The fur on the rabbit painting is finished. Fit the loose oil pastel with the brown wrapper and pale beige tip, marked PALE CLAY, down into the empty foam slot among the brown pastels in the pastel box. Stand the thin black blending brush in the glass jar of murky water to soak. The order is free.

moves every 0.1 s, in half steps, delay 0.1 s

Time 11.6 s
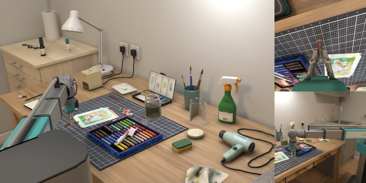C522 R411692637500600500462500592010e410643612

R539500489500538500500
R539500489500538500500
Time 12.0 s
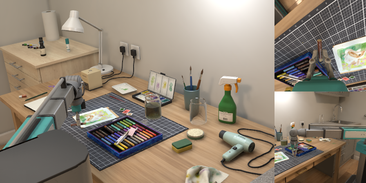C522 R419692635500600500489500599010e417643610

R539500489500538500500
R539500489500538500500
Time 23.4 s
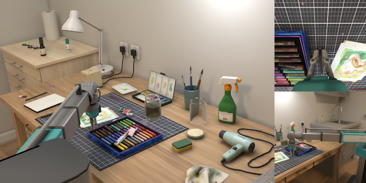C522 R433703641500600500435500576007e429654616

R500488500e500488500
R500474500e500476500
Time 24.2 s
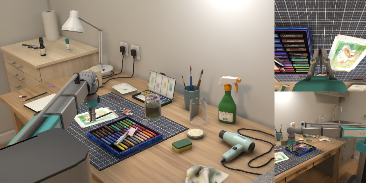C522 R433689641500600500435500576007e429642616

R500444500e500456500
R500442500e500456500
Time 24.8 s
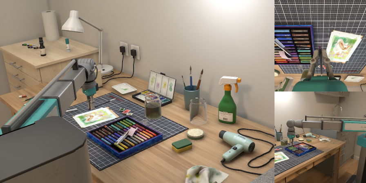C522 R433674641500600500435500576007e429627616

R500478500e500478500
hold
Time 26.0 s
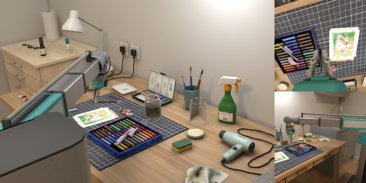C522 R440668643476597489457500590007e443621624

R528482512489528524500
R528480512493526527500
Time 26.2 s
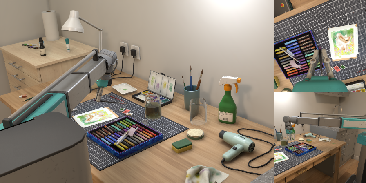C522 R443667645467593488467500594007e450621626

R530480512494526527500
R534478513495528525500
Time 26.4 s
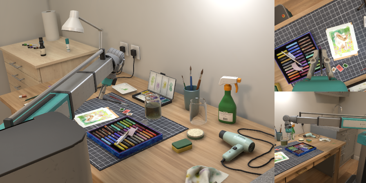C522 R446665646456589489476500597007e458621627

R536476513494528527500
R538472516496526528500
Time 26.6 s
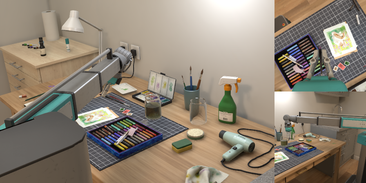C522 R450662647446584493487500599007e465621627

R538470516499526526500
R542470517501528527500
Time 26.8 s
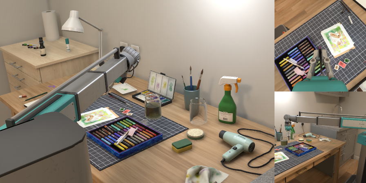C522 R455659649435576499499500600007e477621627

R541468518503528527500
R545466519503526527500
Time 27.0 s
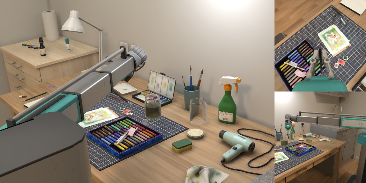C522 R459656651430571505507500600007e480621626

R547464520503526527500
R547462520505528527500
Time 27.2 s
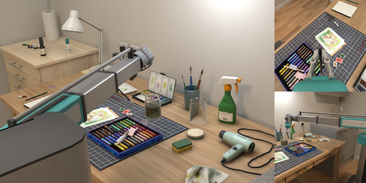C522 R464652653424564513517500599007e488621625

R549462520507528526500
R551460520509528526500
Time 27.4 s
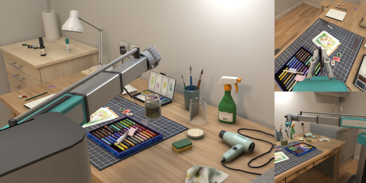C522 R469648655420555522527501596007e494621623

R554458523511528527500
R556458524511526525500
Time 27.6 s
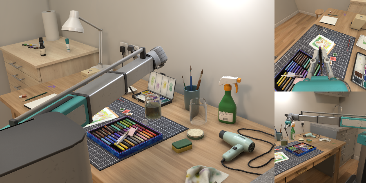C522 R476643658418544535540500592007e504621619

R558460524512526523500
R560462524512524521500
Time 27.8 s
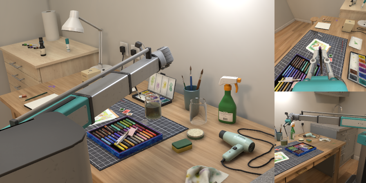C522 R481640660418537543546501589007e507621619

R560470524509518516500
R560480524506512509500
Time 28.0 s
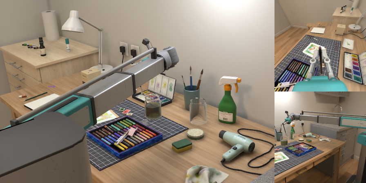C522 R488636663419530551553500585007e512621617

R557490522
R549496518
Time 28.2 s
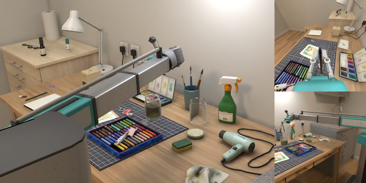C522 R496634666420526554556500583007e520621619

R536500515500500500500
R523500509
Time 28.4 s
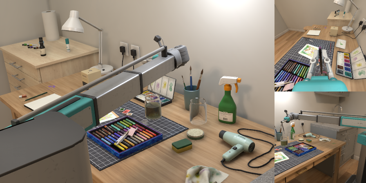C522 R499634667420526554556500583007e523621620

R512500502
hold
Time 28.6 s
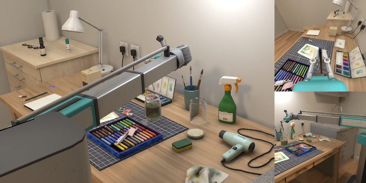C522 R502634668420526554556500583007e525621621

R500500500
hold
R500502500
R500508500e500510500
R500522500e500522500
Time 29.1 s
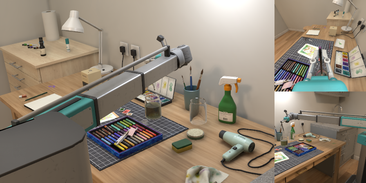C522 R502634668420526554556500583007e526622621

R500536500e500536500
R500548500e500542500
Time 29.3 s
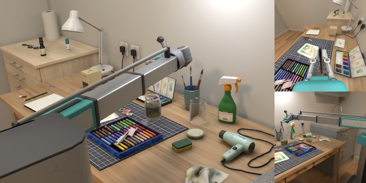C522 R502636668420526554556500583007e526623621

R500556500e498544502
R500554500e498544502
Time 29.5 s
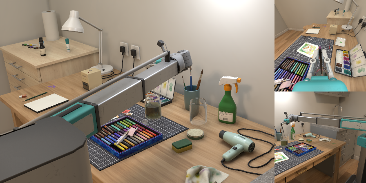C522 R502641668420526554556500583007e526628621

R500552500e500544500
R500548500e500544500
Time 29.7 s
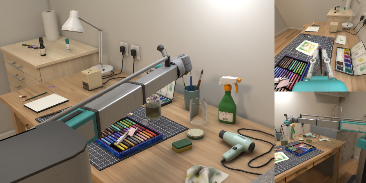C522 R502647668421528554556500583007e526633621

R500548500e500544500
R500548500e500544500
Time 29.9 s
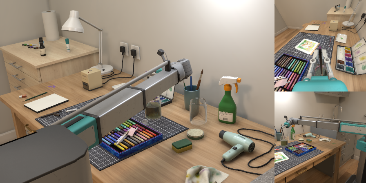C522 R502652668421528554556500583007e526638621

R500550500e500544500
R500550500e500544500
